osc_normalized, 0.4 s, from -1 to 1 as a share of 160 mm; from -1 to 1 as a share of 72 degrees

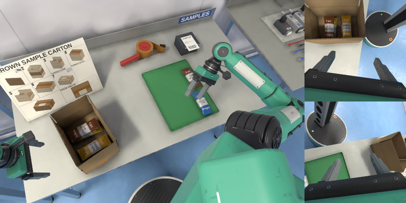R 277 -422 282, 0 70 -72, 50 62 60, 76. L 561 135 301, -20 -31 -93, -85 53 0, 100. Base. Camera 211 74 1051, 22 -41 -88, -81 -58 7

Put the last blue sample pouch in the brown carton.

[-0.218, -0.441, -0.478, -0.277, -0.018, -0.005, -0.39, 0.003, 0.001, -0.002, 0.000, 0.000, 0.000, -0.81, 0.000, 0.000, 0.000]
